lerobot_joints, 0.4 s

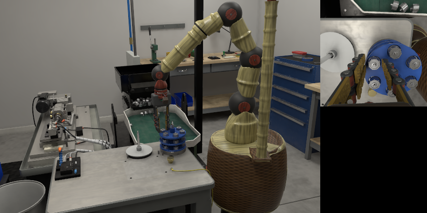R joints -1 -10 28 117 0 45 68, 428 7 126, 0 0 -100, -92 -39 0, 35. Torso joints 164. Base. Camera 275 1406 690, 11 -95 -31, -99 -10 -4
{"j1.pos": -0.8, "j2.pos": -9.5, "j3.pos": 27.5, "j4.pos": 116.8, "j5.pos": -0.1, "j6.pos": 45.1, "j7.pos": 68.0, "grip.pos": 26, "t1.pos": 164.4, "forward.pos": 0.0, "left.pos": 0.0, "turn_left.pos": 0.0}

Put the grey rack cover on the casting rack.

{"j1.pos": -3.5, "j2.pos": -4.6, "j3.pos": 23.4, "j4.pos": 107.8, "j5.pos": 0.0, "j6.pos": 53.4, "j7.pos": 70.7, "grip.pos": 26, "t1.pos": 164.5, "forward.pos": 0.2, "left.pos": 0.2, "turn_left.pos": 0.0}
